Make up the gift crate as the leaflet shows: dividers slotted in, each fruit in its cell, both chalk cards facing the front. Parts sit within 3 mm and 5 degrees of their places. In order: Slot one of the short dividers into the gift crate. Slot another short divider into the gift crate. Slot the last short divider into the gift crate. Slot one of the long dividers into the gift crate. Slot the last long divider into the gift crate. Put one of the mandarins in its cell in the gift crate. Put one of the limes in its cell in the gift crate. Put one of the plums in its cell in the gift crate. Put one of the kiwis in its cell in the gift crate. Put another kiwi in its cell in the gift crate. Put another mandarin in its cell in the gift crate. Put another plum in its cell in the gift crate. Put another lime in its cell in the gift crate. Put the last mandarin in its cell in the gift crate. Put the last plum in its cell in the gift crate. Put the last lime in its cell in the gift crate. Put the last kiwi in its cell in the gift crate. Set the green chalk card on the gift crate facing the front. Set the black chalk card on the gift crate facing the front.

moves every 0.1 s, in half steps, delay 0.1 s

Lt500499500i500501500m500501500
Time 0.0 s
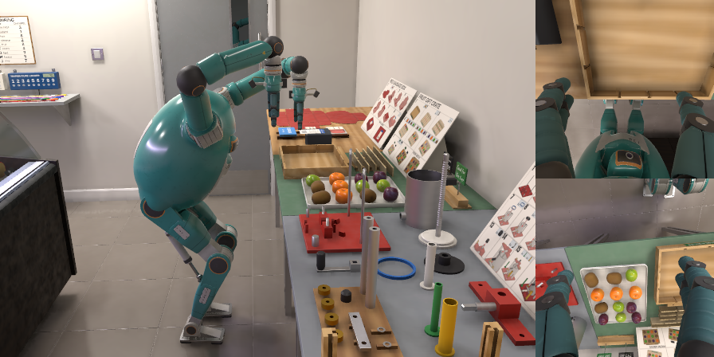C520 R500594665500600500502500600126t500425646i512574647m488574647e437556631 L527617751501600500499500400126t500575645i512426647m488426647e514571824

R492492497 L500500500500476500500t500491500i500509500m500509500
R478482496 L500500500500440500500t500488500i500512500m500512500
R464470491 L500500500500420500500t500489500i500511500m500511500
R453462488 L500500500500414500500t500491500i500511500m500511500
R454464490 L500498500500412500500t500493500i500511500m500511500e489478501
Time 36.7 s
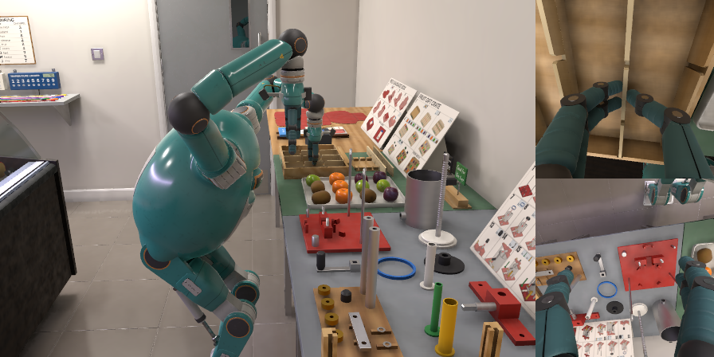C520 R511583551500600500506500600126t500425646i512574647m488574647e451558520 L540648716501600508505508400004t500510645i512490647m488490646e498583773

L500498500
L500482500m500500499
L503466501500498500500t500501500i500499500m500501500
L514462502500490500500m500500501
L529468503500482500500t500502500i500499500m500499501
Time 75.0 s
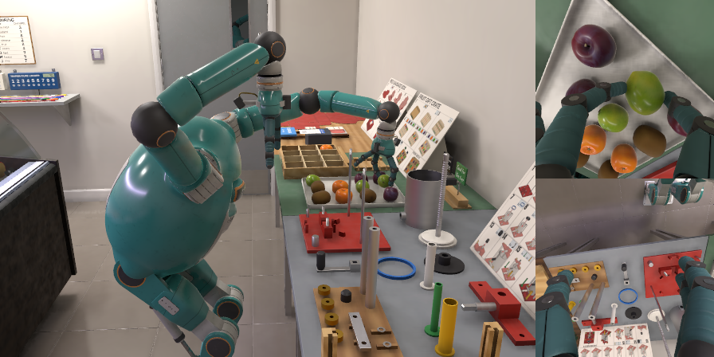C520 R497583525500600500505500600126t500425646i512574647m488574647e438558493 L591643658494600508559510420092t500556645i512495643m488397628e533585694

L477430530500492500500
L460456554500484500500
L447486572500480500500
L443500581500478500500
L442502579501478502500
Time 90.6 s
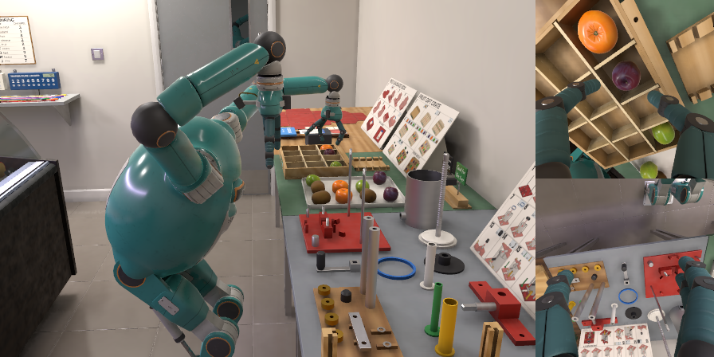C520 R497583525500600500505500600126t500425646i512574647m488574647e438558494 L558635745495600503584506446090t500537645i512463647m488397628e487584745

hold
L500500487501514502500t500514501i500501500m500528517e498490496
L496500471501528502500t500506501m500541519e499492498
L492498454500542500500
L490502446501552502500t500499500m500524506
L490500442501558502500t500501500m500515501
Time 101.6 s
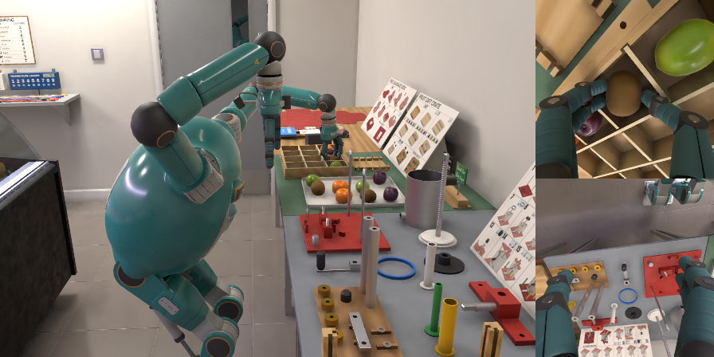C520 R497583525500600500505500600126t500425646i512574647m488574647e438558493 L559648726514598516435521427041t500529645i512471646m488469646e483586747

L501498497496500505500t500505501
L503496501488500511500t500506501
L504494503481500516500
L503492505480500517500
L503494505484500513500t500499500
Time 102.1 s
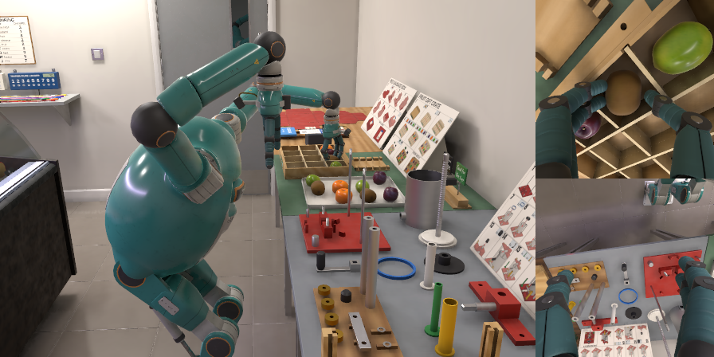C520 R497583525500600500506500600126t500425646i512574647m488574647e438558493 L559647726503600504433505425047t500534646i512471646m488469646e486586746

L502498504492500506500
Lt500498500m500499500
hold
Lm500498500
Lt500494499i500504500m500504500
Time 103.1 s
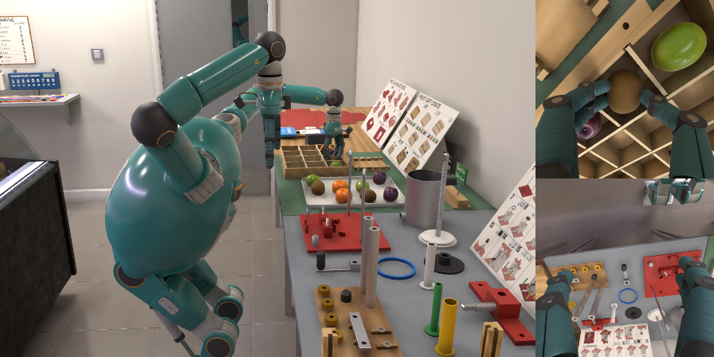C520 R497583525500600500505500600126t500425646i512574647m488574647e438558493 L559646727500600500433500425035t500526645i512475646m488472646e487586746

Lt500499500m500502500
hold
L500500500500516500500i500501500m500503500
L500500500500546500500i500502500
L500502500500568500500
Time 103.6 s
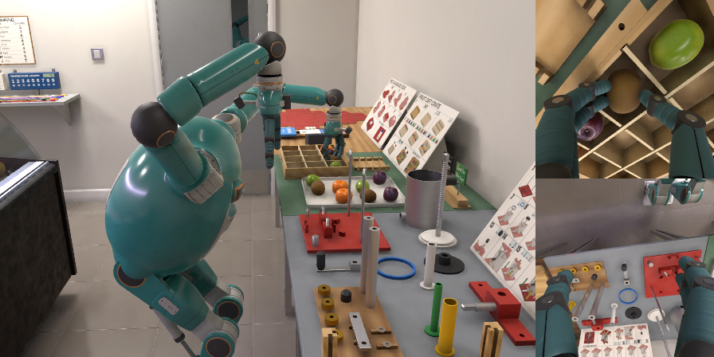C520 R497583525500600500505500600126t500425646i512574647m488574647e438558493 L559646726500600500426500432035t500526646i512475647m488472646e487586746

L500502500500574500500t500498499m500502500
L500500500500572500500
L500500500498572501500
L500500500498558501500
L502500499500528500500
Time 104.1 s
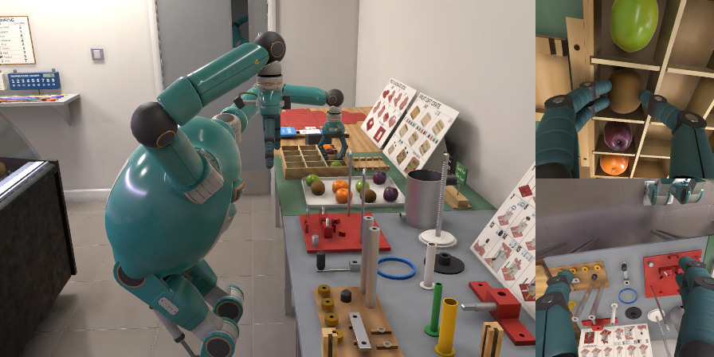C520 R497583525500600500505500600126t500425646i512574647m488574647e438558493 L559646726500600500400500493034t500526645i512476647m488473647e488587746

hold
L500502500
Lt500498500
hold
hold
L501498502t500499500
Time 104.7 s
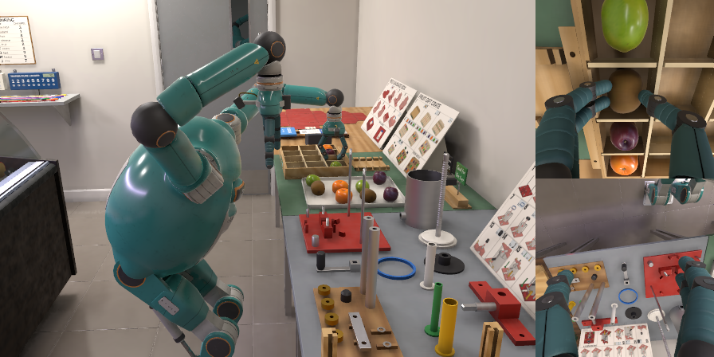C520 R497583525500600500505500600126t500425646i512574647m488574647e438558493 L559646726500600500400500500033t500526645i512476647m488474646e488587746

L501494502t500500499i500501500m500501500
L500484500t500502500i500498500m500498500
L500472500t500504500i500495500m500496500
L502458499t500511501i500487500m500489500
L500452496m500492500
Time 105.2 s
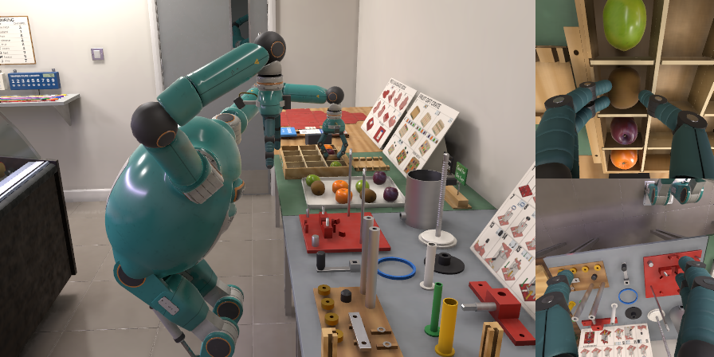C520 R497583525500600500505500600126t500425646i512574647m488574647e438558493 L559643726500600500400500500036t500527645i512475647m488473647e488586745

L493460472501500497500t500508500m500494500
L483472446500500496500
L476486422499500494500
L472496406501500493500e496486497
L469500401501500493500e504490495
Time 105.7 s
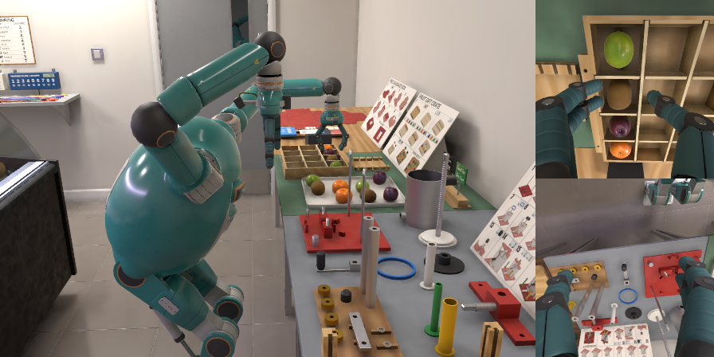C520 R497583525500600500505500600126t500425646i512574647m488574647e438558493 L556634716503600500400503500055t500537645i512464647m488465647e487585745

L469500401498500492500e511496495
L467502402498498492500e520496490
L469500401498498492500e529490483
L469502401499500494500
L470500403498500492500
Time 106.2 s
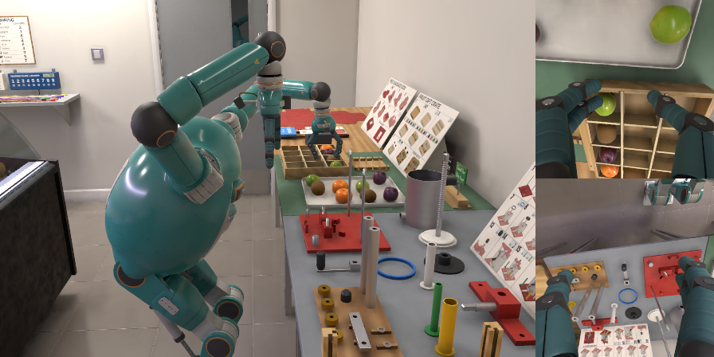C520 R497583525500600500505500600126t500425646i512574647m488574647e438558493 L547634686512599501401512499056t500537645i512464647m488465647e493582741

L469500401500500491500
L470502403500500491500
L472510406499500494500e560486451
L475520416500500496500e558486447
L480526440500500496500
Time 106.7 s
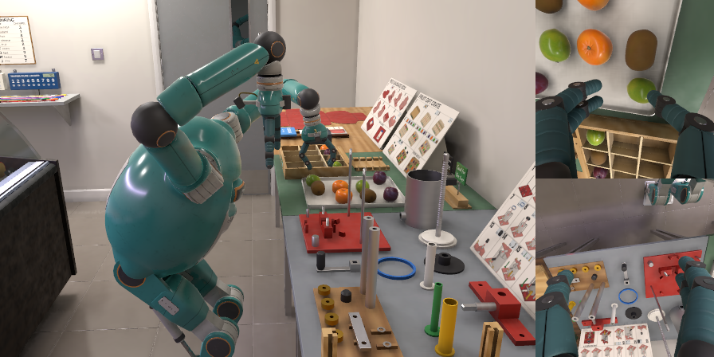C520 R497583525500600500505500600126t500425646i512574647m488574647e438558494 L540635661519598501402519499056t500537645i512464647m488465647e506579732

L489528465
L494520485
hold
hold
L500500500
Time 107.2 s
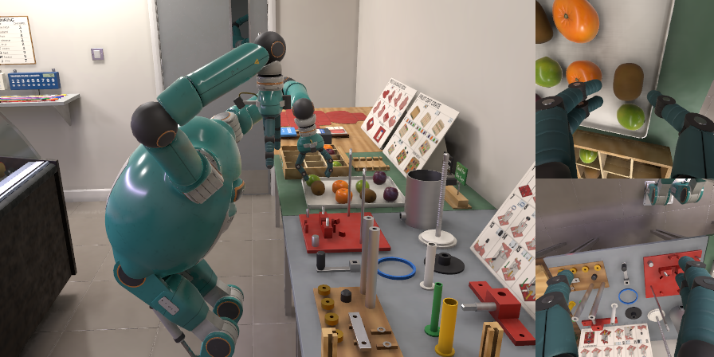C520 R497583525500600500505500600126t500425646i512574647m488574647e438558493 L537640652522598501402522499056t500537645i512464647m488465647e513579725

L500504500
L502522499
L504538498
L502542499
L500538500
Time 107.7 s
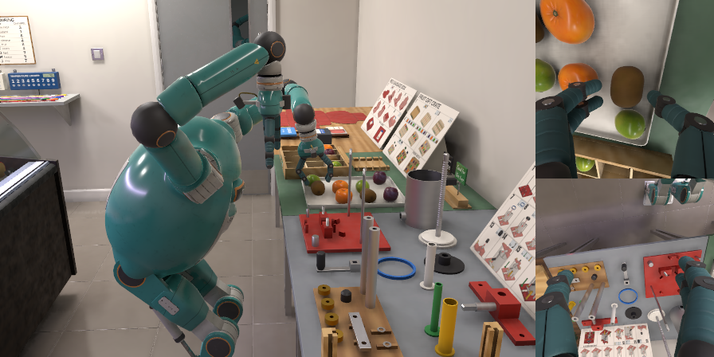C520 R497583525500600500505500600126t500425646i512574647m488574647e438558493 L537646652521598501402521499056t500537645i512464647m488465647e514581725

L500522500
L500506500
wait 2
Lt500495500i500505500m500505500
hold
Li500505500m500505500
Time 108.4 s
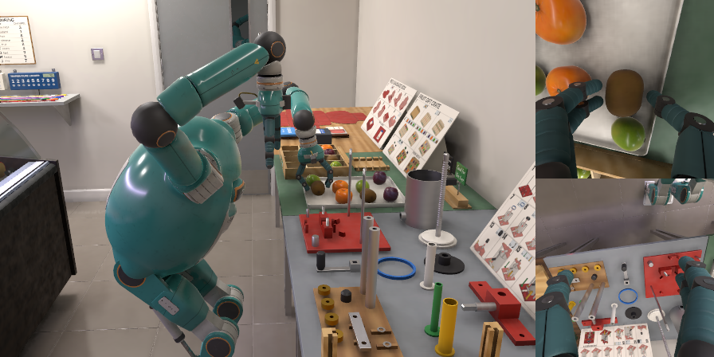C520 R497583525500600500505500600126t500425646i512574647m488574647e438558493 L537650652521598500402521499052t500535645i512466647m488466647e515584725

Lt500495500i500505500m500505500
Lt500495500i500505500m500505500
Lt500495500i500505500m500501500
Lt500501500i500505500m500499500
Lt500498500i500501500m500502500
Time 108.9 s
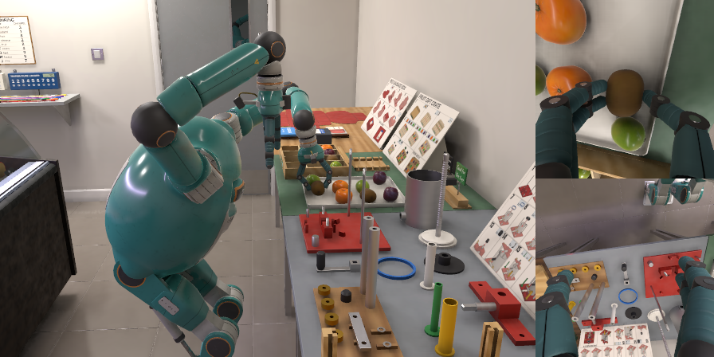C520 R497583525500600500505500600126t500425646i512574647m488574647e438558493 L537650652521598500402521499042t500530646i512472647m488470647e515584725

Lt500494499i500504499m500506499
Lt500489497i500507498m500509498
L500496500t500488497i500508498m500509498
L500490500t500488497i500509498m500510498
L500472500
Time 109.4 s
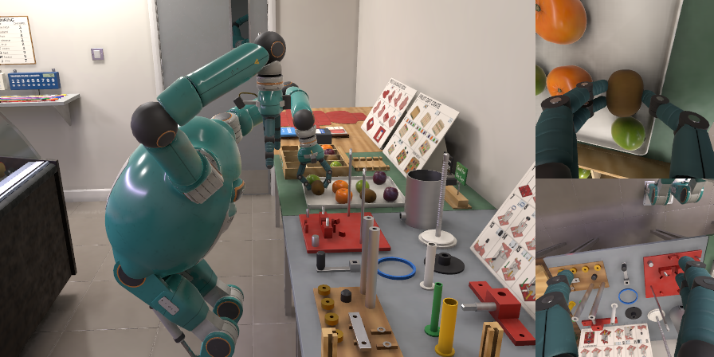C520 R497583525500600500505500600126t500425646i512574647m488574647e438558493 L537649652521598500402521499039t500528645i512473647m488471647e515584725

L500448500
L501432511500492500500e479466507
L501426529500482500500
L501442554500466500500
L501474576500452500500
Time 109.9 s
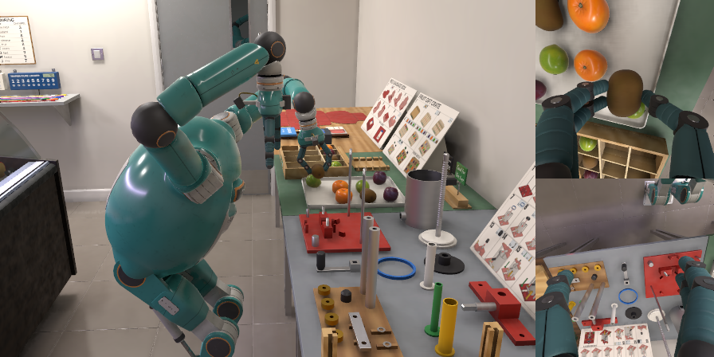C520 R497583525500600500505500600126t500425646i512574647m488574647e438558493 L537633656522598502403522489038t500528645i512474647m488472647e510577727

L501496589500444500500
L499500595503440501500
L500500592503442501500
L500502592500442500500
L501502594500440500500
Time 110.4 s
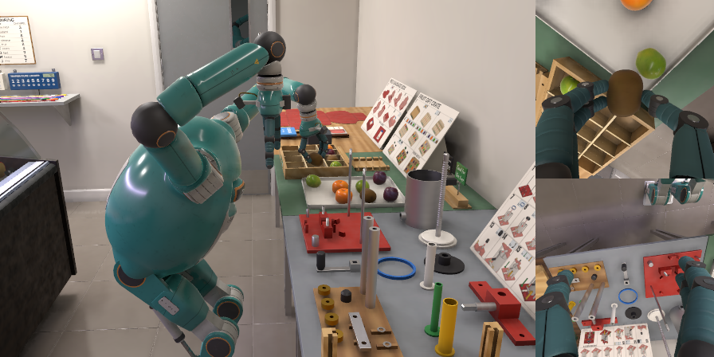C520 R497583525500600500505500600126t500425646i512574647m488574647e438558493 L537632684516598513426521436038t500528645i512474647m488472647e492580742

L501500594502440499500
L502500591503442501500
L502500591503442501500
L502500591502442499500
L501500594502442499500
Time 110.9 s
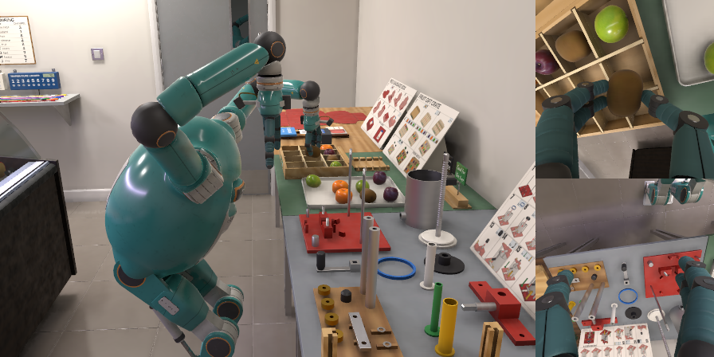C520 R497583525500600500505500600126t500425646i512574647m488574647e438558493 L538632710506598520472521406038t500528645i512474647m488472647e479583748

L501500594502442499500
L501500594502442499500
L501500594501442502500
L503500593500442500500
L502502596502442499500
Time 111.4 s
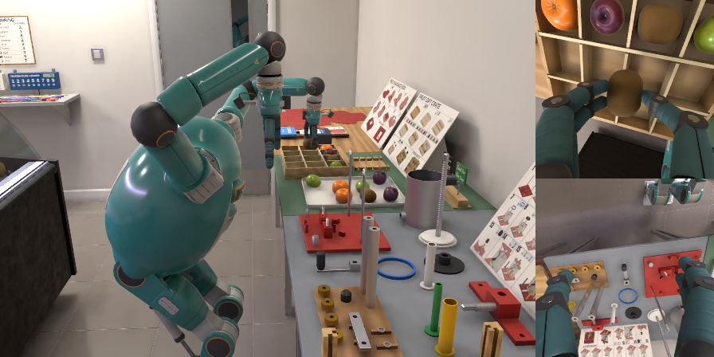C520 R497583525500600500505500600126t500425646i512574647m488574647e438558493 L538632737494598520526520406038t500528645i512474647m488472647e472584750

L501502594503442501500
L500500592503444501500
L502502591502444499500
L501510576502456499500
L502522551502474499500
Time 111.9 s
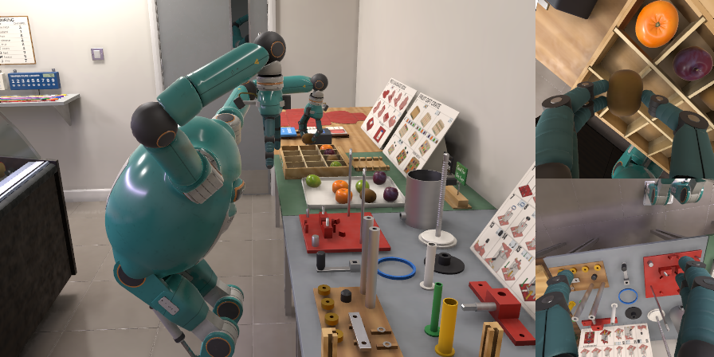C520 R497583525500600500505500600126t500425646i512574647m488574647e438558493 L538634761485598514569521431038t500528645i512474647m488472647e473584750

L499522525502490499500
L500510509
hold
hold
L502520499
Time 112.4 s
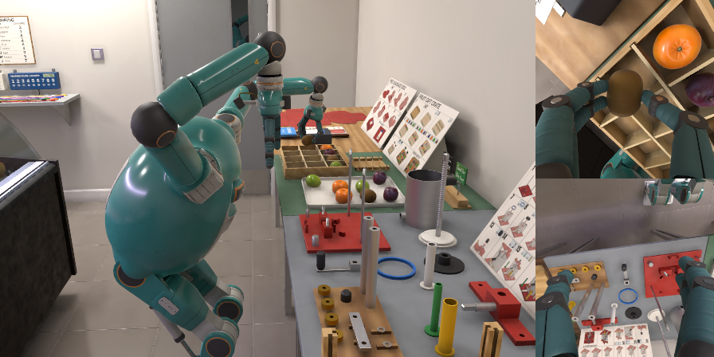C520 R497583525500600500505500600126t500425646i512574647m488574647e438558493 L538636765484598514573521435038t500528645i512474647m488472647e473585750

L503538501
L501542502
L501540502
L500532500
L499522498
